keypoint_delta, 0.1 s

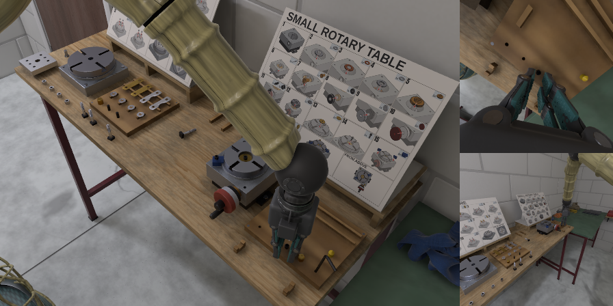R 116 740 461, 0 100 0, 94 0 -35, 17. Base. Camera 1650, 0 71 70, 100 0 0

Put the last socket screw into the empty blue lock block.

R500503500 B500500500
